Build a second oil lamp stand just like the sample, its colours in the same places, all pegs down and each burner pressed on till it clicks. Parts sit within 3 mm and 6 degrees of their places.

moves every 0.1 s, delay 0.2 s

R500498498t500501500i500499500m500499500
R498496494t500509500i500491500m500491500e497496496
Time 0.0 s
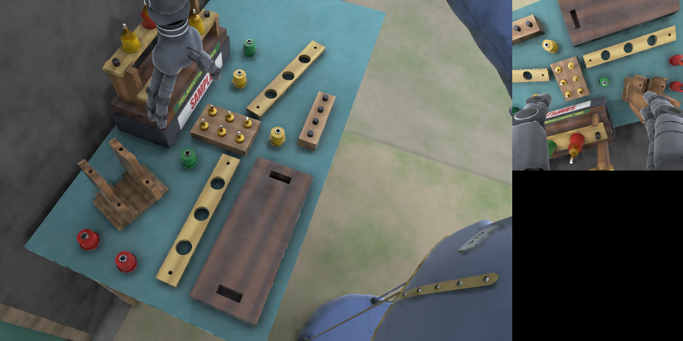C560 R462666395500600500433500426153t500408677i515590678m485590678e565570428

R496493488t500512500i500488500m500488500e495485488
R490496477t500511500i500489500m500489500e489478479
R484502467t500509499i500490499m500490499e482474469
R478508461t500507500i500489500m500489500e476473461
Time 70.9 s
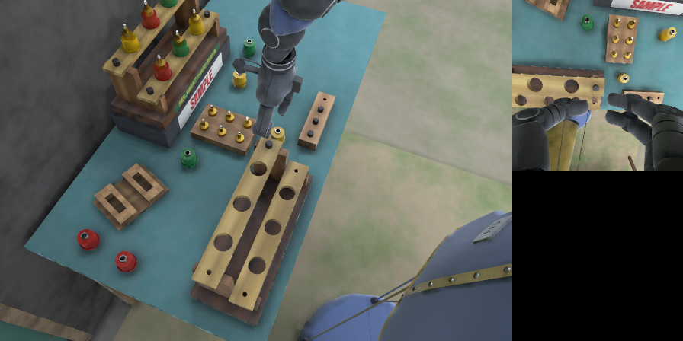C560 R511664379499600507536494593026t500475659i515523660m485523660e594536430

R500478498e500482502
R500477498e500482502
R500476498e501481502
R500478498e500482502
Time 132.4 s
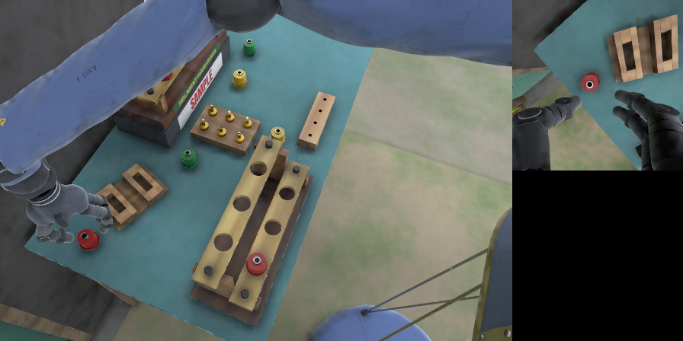C560 R402707328502600499589499547055t500460676i515538678m485538678e497573362

R498506499
R501502499
R502501499
hold
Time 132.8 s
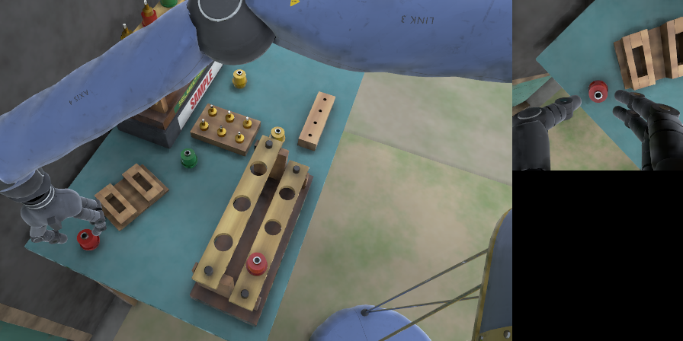C560 R398712329501600499590500544055t500460676i515538678m485538678e495579353

R501499498
hold
hold
hold
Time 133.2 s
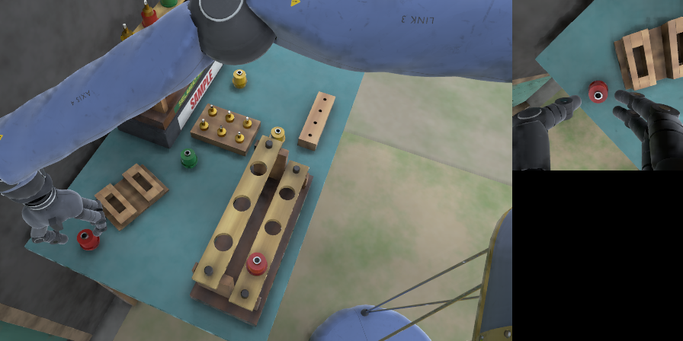C560 R398713329500600499590500544055t500460676i515538678m485538678e495580354

hold
hold
R502498500
hold
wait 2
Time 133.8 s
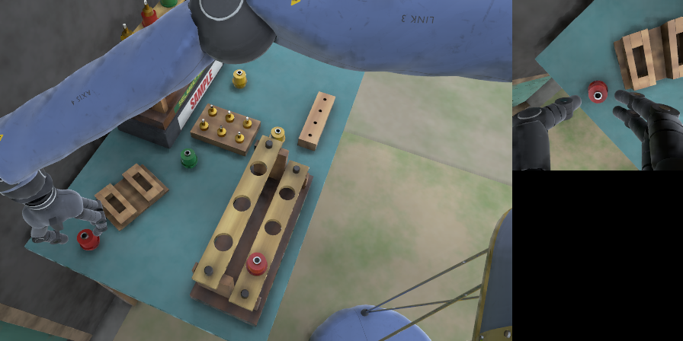C560 R398713329500600499590500544055t500460676i515538678m485538678e495580354

R501508500500501500500
R501517500
R501519499
R500515499
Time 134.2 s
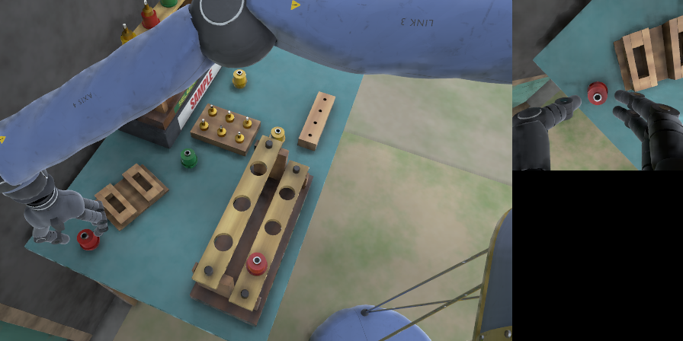C560 R398716329500600499590500543055t500460676i515538678m485538678e495581353

R501511499
R502505499
R502501500
hold
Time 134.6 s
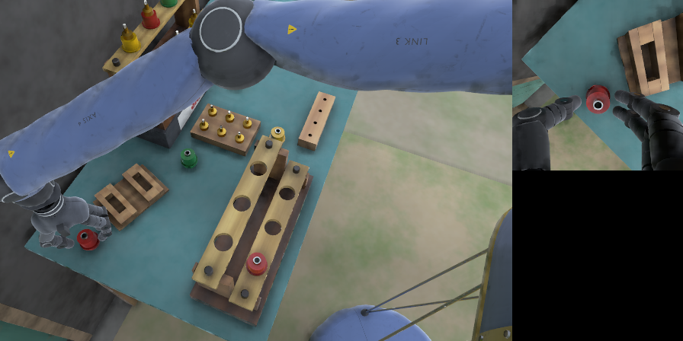C560 R398722329500600499590500543055t500460676i515538678m485538678e495587349

R501498499
hold
Rt500503500i500496500m500496500
Rt500511500i500488500m500489500
Rm500489500
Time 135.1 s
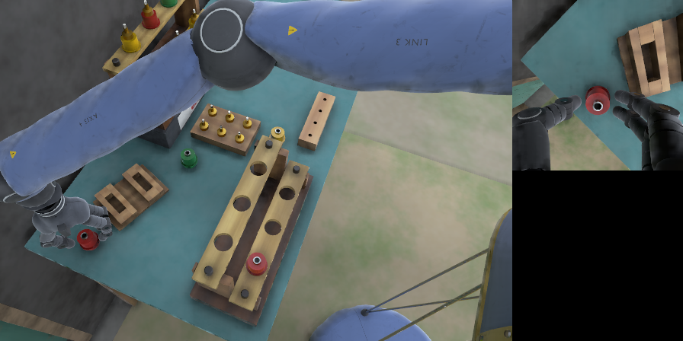C560 R398723330500600499590500543055t500460676i515538678m485538678e495587349

Rt500511500i500488500m500489500
Rt500503500i500498500m500498500
Rt500505499i500496499m500496499
Rt500513496i500490497m500491497
